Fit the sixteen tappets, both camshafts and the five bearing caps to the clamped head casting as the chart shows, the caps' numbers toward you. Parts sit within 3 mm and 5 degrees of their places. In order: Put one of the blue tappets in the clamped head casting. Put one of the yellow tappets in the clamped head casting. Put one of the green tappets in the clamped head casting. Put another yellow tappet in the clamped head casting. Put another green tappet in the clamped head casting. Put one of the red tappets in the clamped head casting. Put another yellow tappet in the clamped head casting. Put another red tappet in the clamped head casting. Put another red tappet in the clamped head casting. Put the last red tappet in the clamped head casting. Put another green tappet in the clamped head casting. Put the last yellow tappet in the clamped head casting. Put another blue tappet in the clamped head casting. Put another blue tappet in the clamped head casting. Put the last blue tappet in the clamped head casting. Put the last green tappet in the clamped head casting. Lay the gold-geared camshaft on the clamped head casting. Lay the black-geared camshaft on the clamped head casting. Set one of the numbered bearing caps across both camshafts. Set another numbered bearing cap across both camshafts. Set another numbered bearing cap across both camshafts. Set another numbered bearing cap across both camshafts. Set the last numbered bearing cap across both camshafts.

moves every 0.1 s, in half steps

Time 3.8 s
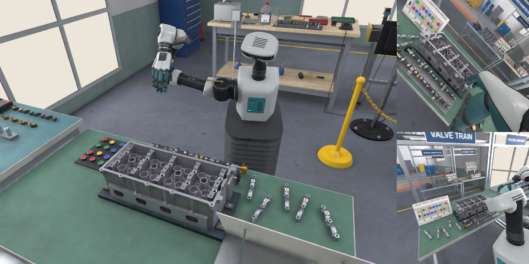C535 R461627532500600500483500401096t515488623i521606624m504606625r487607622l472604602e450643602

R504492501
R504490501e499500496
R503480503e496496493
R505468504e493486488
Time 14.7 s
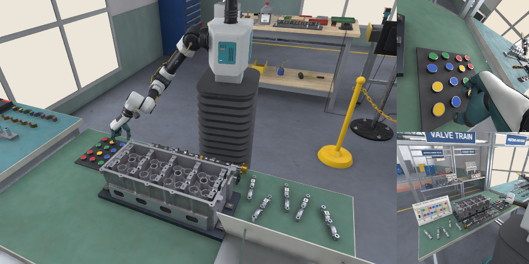C535 R396702530500600500408500460030t515514624i515576626m506543575r490540566l479539560e443659617

Rt500503500i500498500m499500500r499500500l500500499
Rt500504500
Rt500501501m500500501r500500501l500500501
R502496499
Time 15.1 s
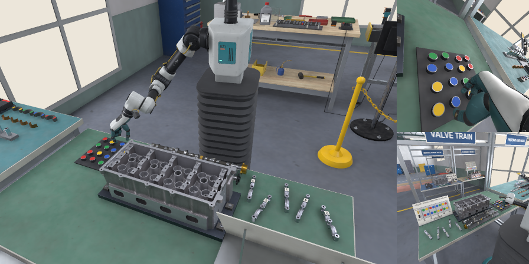C535 R396702530500600500408500460024t515519625i516574626m506543574r490540566l478539560e443659617

R502494499t500501500
hold
hold
hold
R500510500
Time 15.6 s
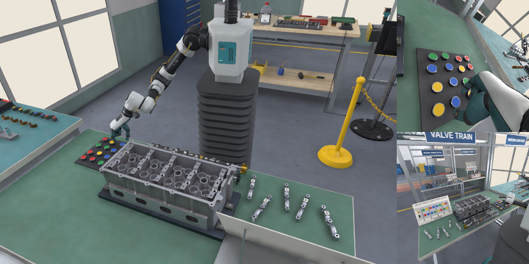C535 R396702530500600500408500460024t515520624i516574626m506543574r490540566l478539560e443659617

R500526500
R501532498
R501528498
R502514499
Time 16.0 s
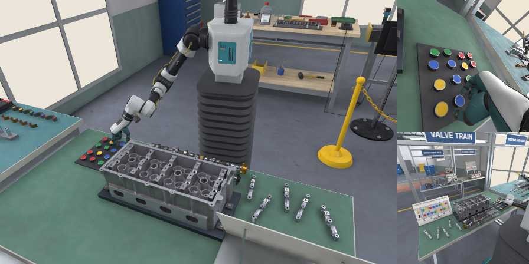C535 R396708530500600500408500460024t515520624i516574626m506543574r490540566l478539560e446662616

R502504501
hold
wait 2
Rt500505500i500495500
hold
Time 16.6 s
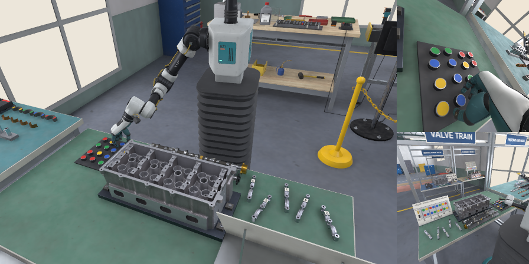C535 R396709530500600500408500460022t515521624i516573626m506543574r490540566l478539560e447663616

Rt500505500i500495500
Rt499504500i499495500
Rt499504500i499495500
Rt500504500i500494500
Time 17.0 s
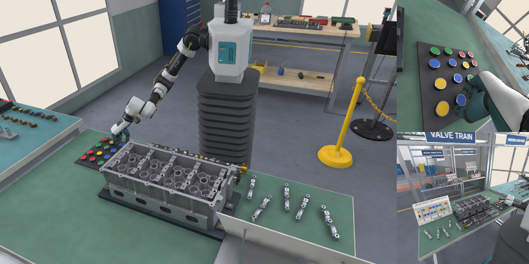C535 R396708530500600500408500460014t515526625i515567626m506543574r490540566l478539560e447663616

Ri501495499
Rt501511497i502488496m500500498r500500498l501500498
Rt502518494i503482493m500500497r500500497
R502492499t502521493i503481493m500500497r500500497l501500497
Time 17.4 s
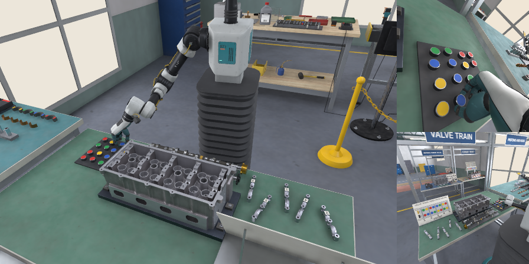C535 R396709530500600500408500460012t515527624i516564625m506544573r490540564l479539558e447663616

R502468499i503481494m500500497r500500497
R502438499m500500497r500500497l501500497
R505412495500498500500m500500497r500500497
R510396488500496500500m500500497r500500497l500500498
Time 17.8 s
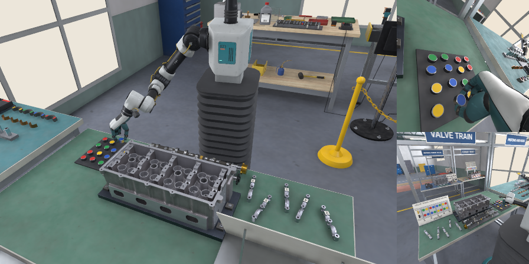C535 R396698529500600500408500460011t515528624i516565625m506544569r490540561l479539555e440657617

R517392476500490500500m500500497r500501497l500500498
R525398463502486501500
R536406448502482501500m500500497r500501498l500501498
R543418437500480500500
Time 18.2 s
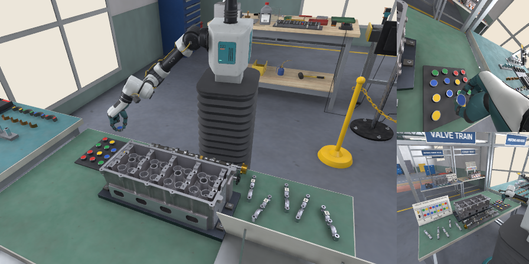C535 R400677522500600500412500452011t515528624i516565625m506544565r490541558l479540553e434653610

R548434426500480500500
R552446419500482500500m500501498r499501499l500501499
R558458414500482500500
R561468411500480500500
